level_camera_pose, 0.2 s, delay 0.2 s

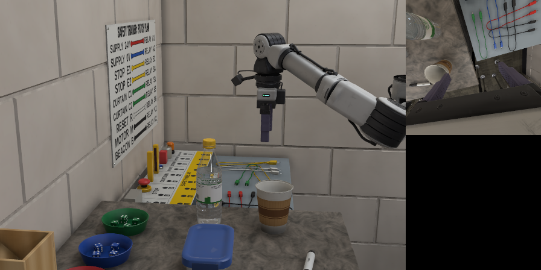R 167 322 1294, 0 100 0, 19 0 98, 110. Base. Camera 641, 0 25 97, 100 0 0
R542581573500600500519500598110 B500500500

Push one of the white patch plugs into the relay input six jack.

R542581574500600500519500598110 B535442492
